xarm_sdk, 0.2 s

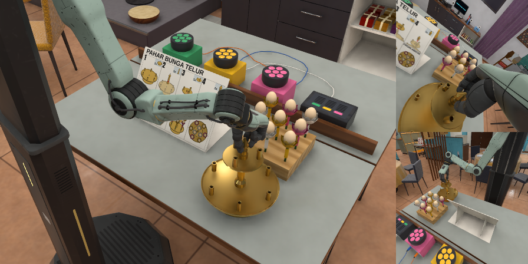R 332 -453 255, 0 1 -100, 100 9 0, 21, tips 19 35 149, 31 76 150, 8 73 150, -13 48 73. Base. Camera -371 -978 1060, 52 54 -66, 72 -69 0
arm.set_servo_cartesian([331.9, -453.2, 255.3, -180.0, -0.3, 95.1])
arm.set_gripper_position(153)
arm.move_thumb(18.8, 34.9, 148.8)
arm.move_index(30.7, 76.3, 150.2)
arm.move_middle(7.9, 73.4, 149.6)
arm.move_ring(-13.3, 48.4, 72.8)
base.move(0.0, 0.0, 0.0)

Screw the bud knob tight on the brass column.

arm.set_servo_cartesian([331.8, -452.2, 255.1, -180.0, 0.4, 80.6])
arm.set_gripper_position(42)
arm.move_thumb(20.8, 42.9, 146.8)
arm.move_index(30.7, 74.7, 150.0)
arm.move_middle(7.8, 71.1, 148.9)
arm.move_ring(-13.3, 49.2, 71.6)
